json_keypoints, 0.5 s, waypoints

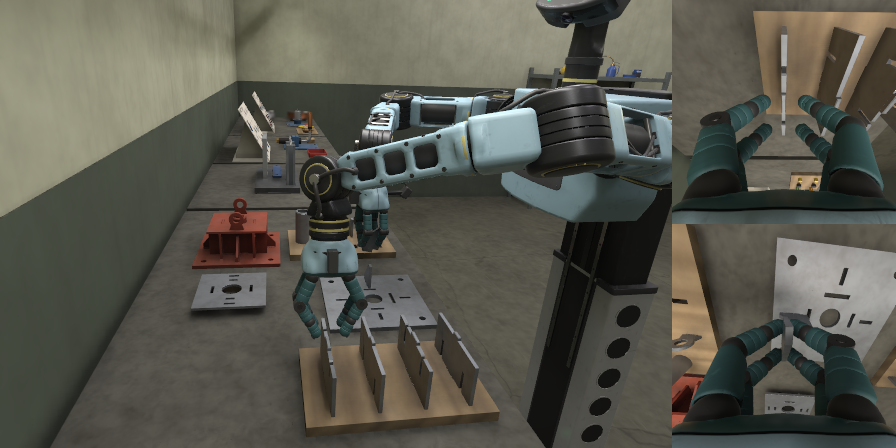R 437 -85 115, 0 -1 -100, -10 100 -1, 0, tips 19 -6 130, 19 10 130, -19 8 130, -19 -8 130. L 577 262 125, 0 21 -98, -100 0 0, 28, tips 19 22 131, 19 -22 131, -19 -22 131, -19 22 131. Base. Camera 659 820 498, -14 -93 -35, -99 14 3
{"right": {"points": [437.5, -83.6, 234.8, 438.1, -94.9, 115.0, 436.1, -75.0, 114.7], "thumb": [18.5, -5.6, 130.3], "index": [18.6, 10.0, 130.4], "middle": [-18.6, 7.7, 130.5], "ring": [-18.6, -7.9, 130.0]}, "left": {"points": [577.1, 237.4, 242.0, 553.6, 262.4, 124.6, 601.2, 262.2, 124.7], "thumb": [18.6, 22.2, 131.2], "index": [18.6, -21.6, 131.2], "middle": [-18.6, -21.7, 131.2], "ring": [-18.6, 21.6, 131.2]}, "base": [0.0, 0.0, 0.000]}

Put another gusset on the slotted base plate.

{"right": {"points": [440.5, 21.8, 222.1, 447.5, 0.7, 103.8, 431.5, 12.5, 102.4], "thumb": [18.5, 15.3, 118.3], "index": [18.6, -20.9, 110.8], "middle": [-18.6, -22.7, 109.2], "ring": [-18.6, 21.4, 110.0]}, "left": {"points": [577.0, 237.7, 241.9, 553.0, 262.7, 124.5, 601.5, 262.5, 124.6], "thumb": [18.6, 22.4, 131.3], "index": [18.6, -22.5, 131.5], "middle": [-18.6, -22.5, 131.5], "ring": [-18.6, 22.5, 131.5]}, "base": [0.1, 0.2, 0.000]}
